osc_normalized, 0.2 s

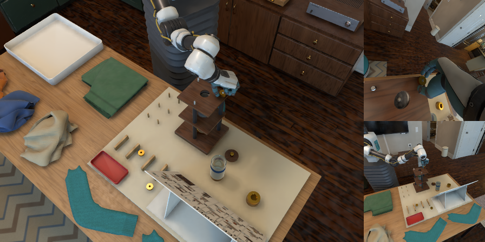R 615 -191 288, 0 0 -100, 26 97 0, 30, tips 15 24 124, 24 69 125, 6 69 125, -10 40 66, -22 39 59. Base. Camera 1193 -683 1199, -50 27 -83, 51 86 -3

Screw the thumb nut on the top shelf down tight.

[-0.003, -0.003, 0.002, -0.004, -0.003, 0.007, 0.36, 0.000, 0.000, 0.000, 0.000, 0.000, 0.000, 0.000, 0.000, 0.000, 0.000, 0.000, 0.000, 0.000, 0.000, 0.000, 0.000, 0.000, 0.000]
